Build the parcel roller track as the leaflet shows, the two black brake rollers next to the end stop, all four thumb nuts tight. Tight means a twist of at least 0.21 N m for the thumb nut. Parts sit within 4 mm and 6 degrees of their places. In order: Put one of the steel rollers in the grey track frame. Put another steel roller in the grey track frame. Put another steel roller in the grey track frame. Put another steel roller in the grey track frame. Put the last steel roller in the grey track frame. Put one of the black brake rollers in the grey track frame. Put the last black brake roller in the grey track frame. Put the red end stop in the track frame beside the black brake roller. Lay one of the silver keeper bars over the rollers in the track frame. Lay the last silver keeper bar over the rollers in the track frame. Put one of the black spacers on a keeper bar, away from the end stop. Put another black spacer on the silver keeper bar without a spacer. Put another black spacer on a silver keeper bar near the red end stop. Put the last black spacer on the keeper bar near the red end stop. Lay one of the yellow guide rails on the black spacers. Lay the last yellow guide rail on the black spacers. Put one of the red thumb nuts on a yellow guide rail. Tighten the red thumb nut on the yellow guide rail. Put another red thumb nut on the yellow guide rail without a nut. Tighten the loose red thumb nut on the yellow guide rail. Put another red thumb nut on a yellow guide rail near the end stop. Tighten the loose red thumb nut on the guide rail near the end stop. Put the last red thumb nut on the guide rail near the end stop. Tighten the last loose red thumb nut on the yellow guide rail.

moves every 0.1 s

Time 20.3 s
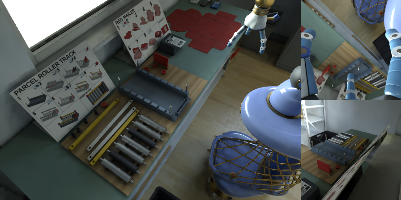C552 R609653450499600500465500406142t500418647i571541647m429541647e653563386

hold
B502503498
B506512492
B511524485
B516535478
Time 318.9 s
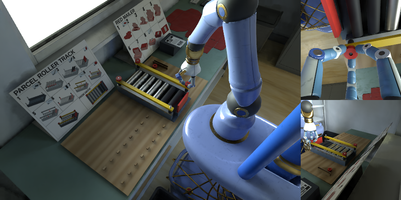C552 R544697426500600500488500599023t500481645i516509646m484512646e552570376

R500499500500559499500
R500499499500559500500
R500499500501559500500
R500499500500559499500e478508489
R500499500500559499500i481489489m518485488
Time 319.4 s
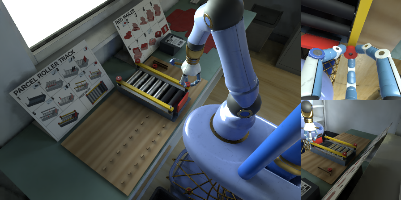C552 R545697426500600500582500557023t500481646i516509646m484511646e542573372

R500499500500559500500
R500499500501559500500
R500499500500559499500
R500499500500559499500e470519489
R500499500500559499500
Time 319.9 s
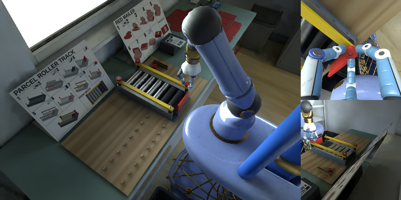C552 R545697426500600500589500455023t500481646i516510646m483511646e529580367

R500499500500559499500i483489489
R500499501500559500500
R500499501500559500500
R500499501500555499500
R500499501500535499500
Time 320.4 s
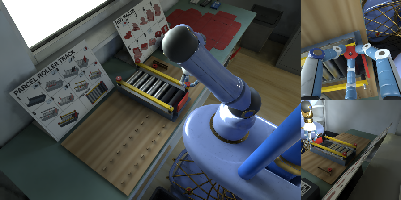C552 R545697426500600500504500400023t500481646i516510646m483511646e517591363

R500499501500513500500
R500499501500502500500
hold
hold
R501499501500498500500t500511495i487491493m513489492
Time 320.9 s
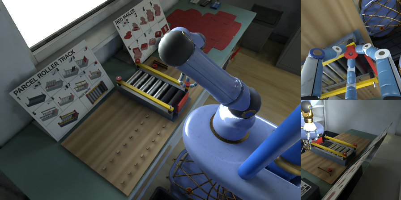C552 R545697426500600500491500400023t500481646i516510646m483511646e515593362

R501499501500496500500t500504499i495497498m505496498
R500499501500492500500t500499500i501500500m500501500
R500499501500486500500t500499500i501500500m499501500
R500500501500475500500t500498500i502500500
R500500500500464500500t500497499i502500499m499501499
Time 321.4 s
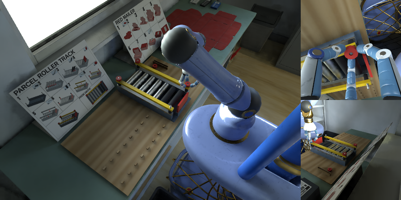C552 R545697426500600500513500401027t500479646i518512647m482512646e518590363

R500499500500452500500t500496500i503500499m497501500
R500500500500445500500t500498500e520482507
R500500500500442500500t500498500i503501500m497501500
R500500500500441500500t500498501i503501501
R500499500500440500500m498500500
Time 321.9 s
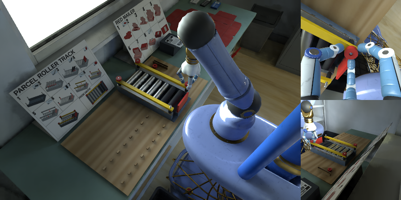C552 R545697426500600500590500456034t500475646i522513646m478514646e529580367

R500499500499441501500
R500499499499441501500t500499500
R500500499500441501500
R500500499500441500500
R500499500500441500500
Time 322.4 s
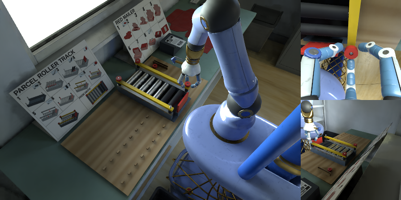C552 R545697425500600500581500559037t500473646i523513647m477513646e543573372

R500499500500441500500
R500500500500441501500e516495506
R500500500499441501500
R500500500499442500500
R501499500500442500500
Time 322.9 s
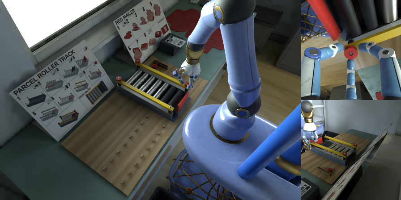C552 R545697426500600500486500599037t500473646i523513647m477513646e552570376

R501500499500441500500
R501500500499441500500
R500500501499441500500
R500499500499441501500
R500499500500441501500
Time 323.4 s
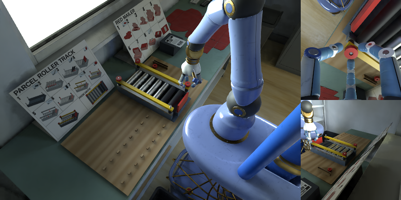C552 R545697425500600500406500534037t500473646i523513647m477513646e558568379

R500500500500441500500
R500500500500441500500
R500500500499441500500
R500500501499445500500
R500500501500465500500
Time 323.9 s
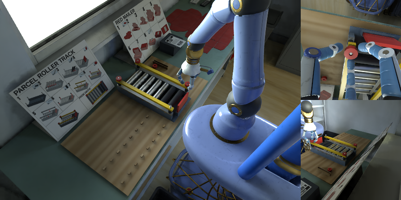C552 R545697426500600500425500434037t500473646i523513647m477513646e562568381

hold
R501499499500498500500
hold
R500500500
Rt500502500i498499500m501499500
R500500500500501500500t500504500i496498500m503498500
R500500500500503500500t500504500i496498500
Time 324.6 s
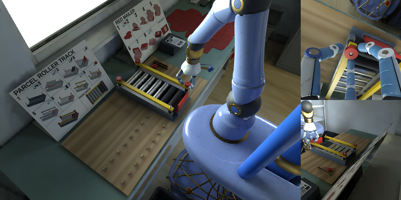C552 R545697426500600500432500426034t500475646i521512647m478513646e563568381

R500500500500508500500t500504500i496498500m503498500
R500500500500513500500t500504500i496498500m503498500
R500500500500524500500t500504500m504498500
R500500500500536500500t500504498i493496496m506496497e492500497
R500500500500548500500t500510495i485492492m514491493
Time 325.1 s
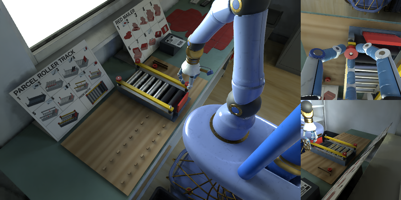C552 R545697426500600500411500455026t500480646i518510647m481512647e561568381

R500500499501555500500t500515492i479488487m520487488
R500500499501558500500i479489488
R500499499500559500500t500515493i478489487m520488488
R500499500500559499500
R500499500500559499500t500515492m521488487
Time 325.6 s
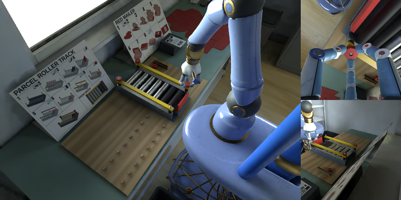C552 R545697425500600500416500554023t500481645i517509646m483510646e557569379

R499499500500559500500m520488488e487503494
R500499500500559500500
R500499500501559500500
R499499500501559499500
R500499500500559499500i477488486m521488487
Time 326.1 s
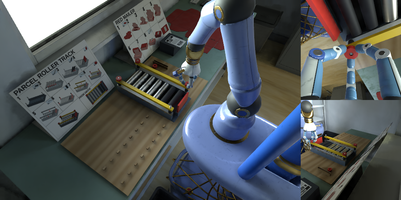C552 R545697425500600500509500600023t500481645i517509646m483510646e550570375

R500499500500559500500
R500499501500559500500e480507491
R500499501500559500500
R500499501500559499500
R500499500500559499500
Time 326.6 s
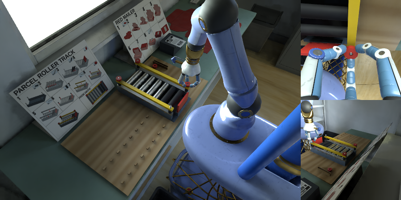C552 R545697426500600500592500539023t500481645i517509646m482510645e540574371

R500499500501559499500t500517492m522488487
R501499500501559499500
R501499501500559500500
R501499501500559500500e472520491
R501499500500559499500
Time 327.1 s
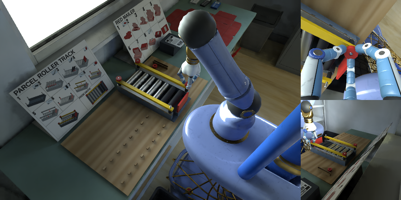C552 R545697426500600500578500437023t500481645i517509646m482510646e526582366

R501500500500559499500
R501500500500559500500t500515492m521489487
R501499500500555500500i478489487m520489488
R501499500500535499500
hold
